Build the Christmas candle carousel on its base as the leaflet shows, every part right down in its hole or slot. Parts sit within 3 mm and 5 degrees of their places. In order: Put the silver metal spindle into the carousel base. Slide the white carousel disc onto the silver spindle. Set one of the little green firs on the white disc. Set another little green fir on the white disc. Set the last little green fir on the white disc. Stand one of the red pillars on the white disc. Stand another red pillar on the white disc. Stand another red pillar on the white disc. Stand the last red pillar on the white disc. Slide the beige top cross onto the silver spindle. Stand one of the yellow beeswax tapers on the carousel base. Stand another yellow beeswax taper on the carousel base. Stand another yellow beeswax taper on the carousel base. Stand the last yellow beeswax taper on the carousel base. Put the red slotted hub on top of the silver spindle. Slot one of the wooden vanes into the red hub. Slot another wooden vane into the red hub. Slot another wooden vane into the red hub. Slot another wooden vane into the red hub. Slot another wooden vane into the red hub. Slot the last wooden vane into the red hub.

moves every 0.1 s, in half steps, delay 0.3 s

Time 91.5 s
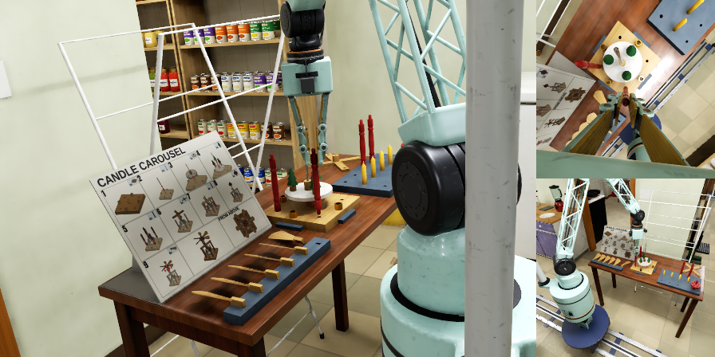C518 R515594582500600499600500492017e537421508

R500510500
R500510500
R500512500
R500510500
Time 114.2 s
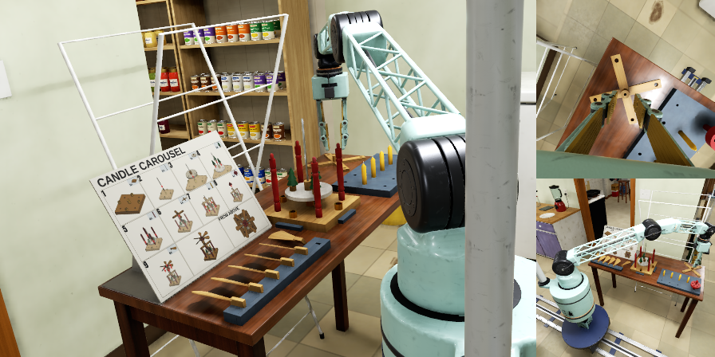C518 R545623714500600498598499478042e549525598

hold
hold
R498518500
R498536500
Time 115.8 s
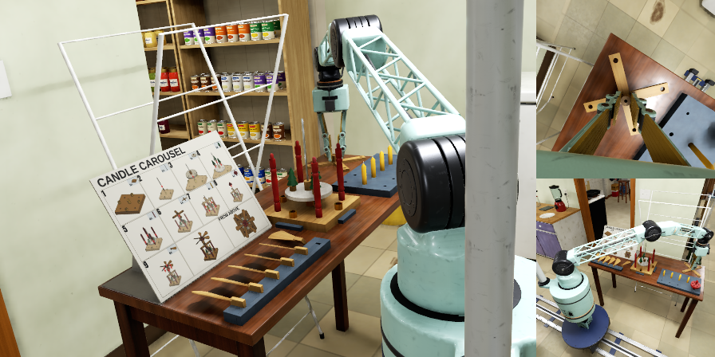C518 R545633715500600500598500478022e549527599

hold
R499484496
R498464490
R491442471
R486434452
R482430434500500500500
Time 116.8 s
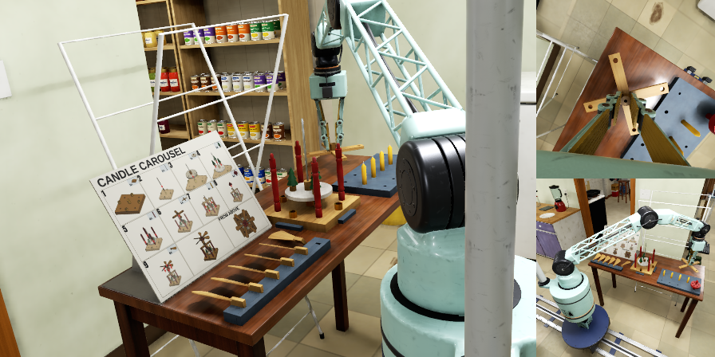C518 R541616701500600502598500478022e547496587

R476430415
R476432415
R473434414
R473436414
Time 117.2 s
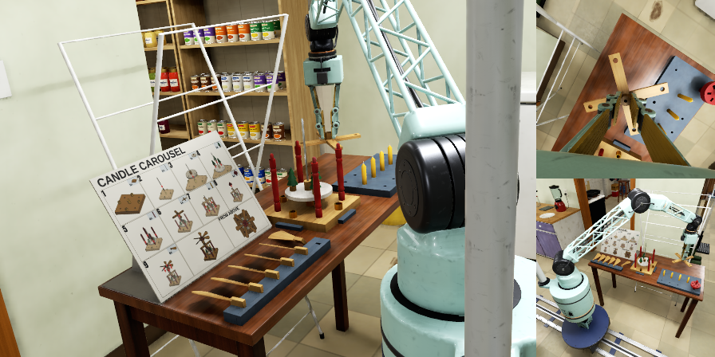C518 R536601683500600503598500478022e545472572

R475436413
R475434413
R473434414
R473436414
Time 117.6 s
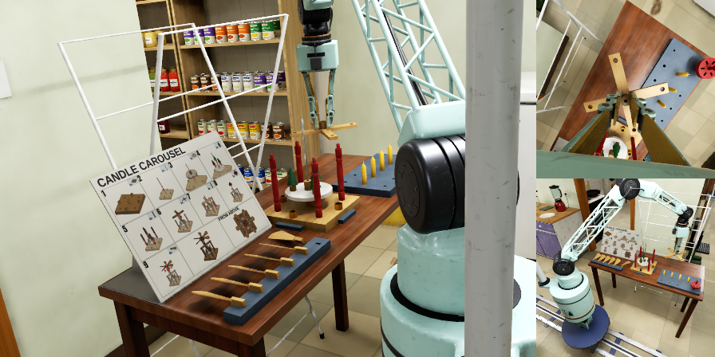C518 R530588664500600503598500478022e542454556

R473436414
R473438414
R473438412
R473442412
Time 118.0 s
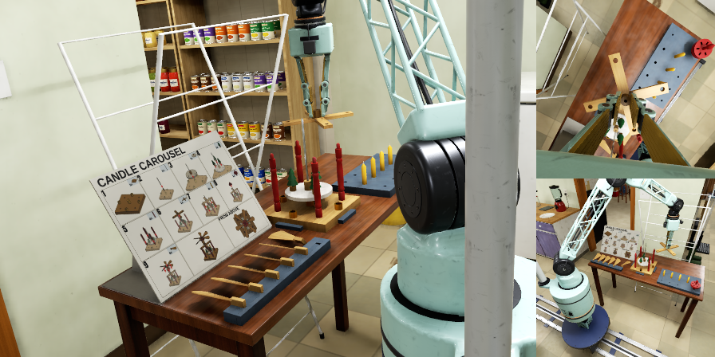C518 R525574645500600502598500478022e541439538

R470446408
R470456408
R470468408
R472488418
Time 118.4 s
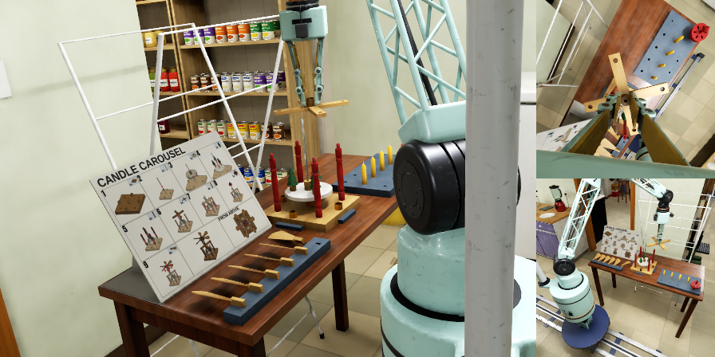C518 R519562626500600502598500478022e540427519

R476506434
R482520459
R491524481
R497518497
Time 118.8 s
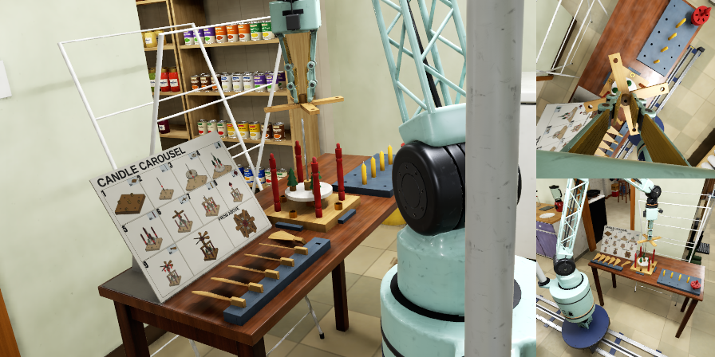C518 R513559608500600502598500478022e539420505

R500508500
hold
hold
hold
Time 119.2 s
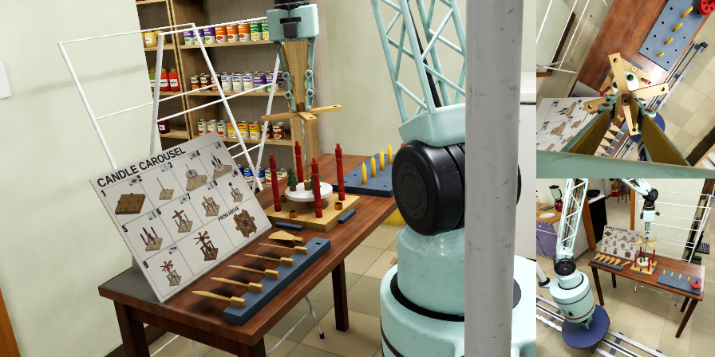C518 R512563605500600500598500478022e538420506

R498500500
R498504499
R498508499
R498510500
R498510500
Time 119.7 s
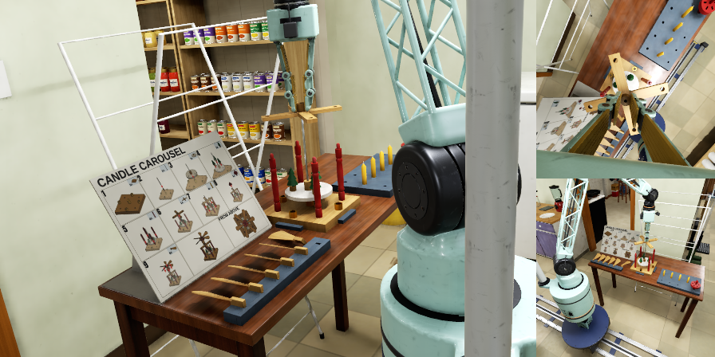C518 R511563605500600500598500478022e538420506

R500510500
R500510500
R500510502
R500512500
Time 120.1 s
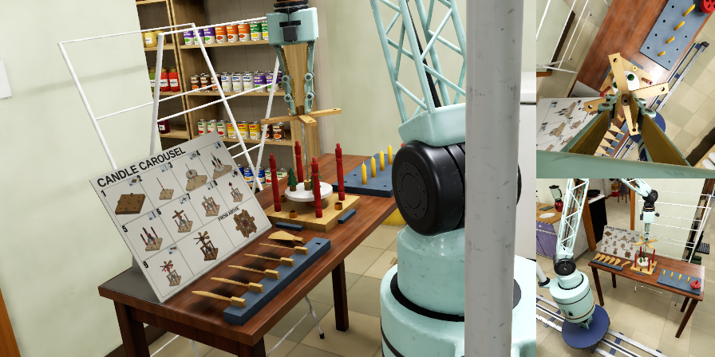C518 R511565605500600500598500478022e538421507

hold
R500502500
hold
hold
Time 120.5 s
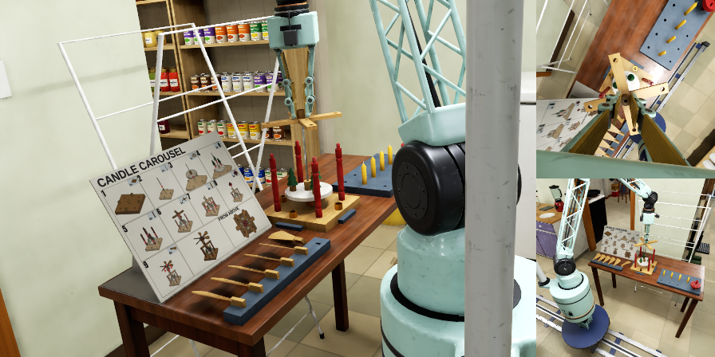C518 R511567605500600500598500478022e538421508

R500512500
R500526500
R500542500
R502548500
R502552500
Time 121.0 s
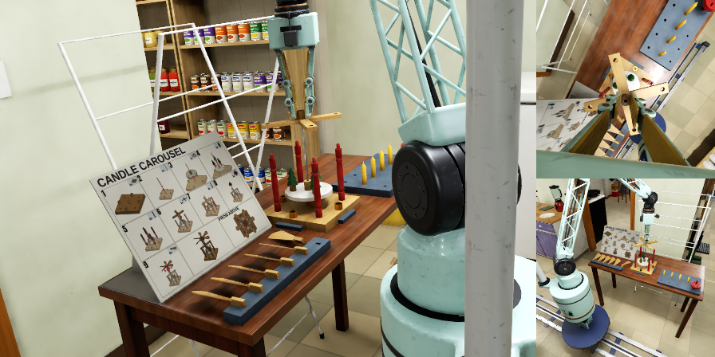C518 R511569605500600500598500478022e537422509

R502550500
R500540500
R500528500
hold
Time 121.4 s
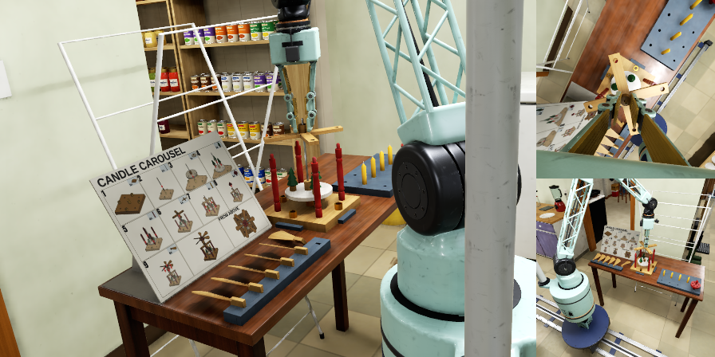C518 R511580605500600499598500478022e536425515

R500504500
hold
hold
hold
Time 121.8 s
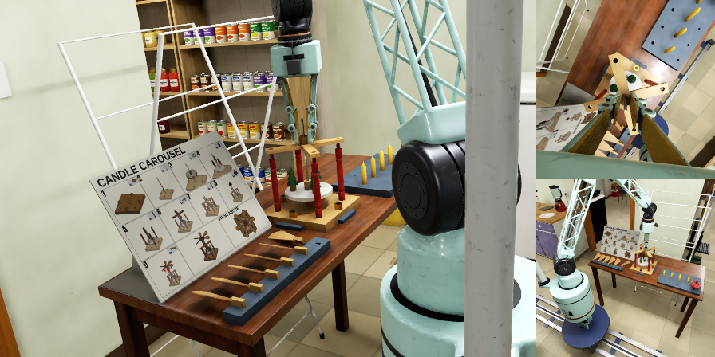C518 R511585605500600500598500478022e535426517

hold
R500502500
R500504500
R500508500498500499500
R500510498
R500512500500500500500
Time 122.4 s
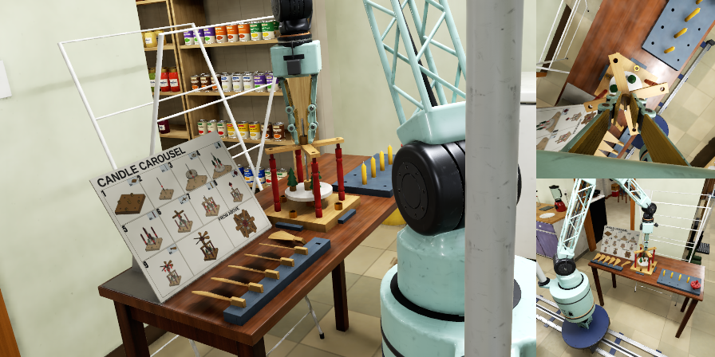C518 R511585605500600500598500478022e535426517

R500510500
R500510500
R500510500
R500510500
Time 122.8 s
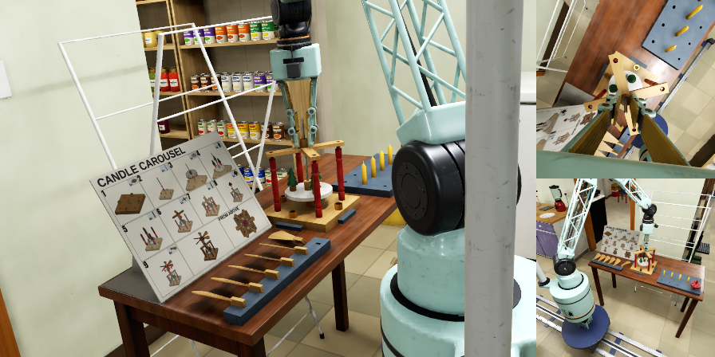C518 R511587605501600499598499478022e535427518

hold
hold
hold
R500500500500500500520
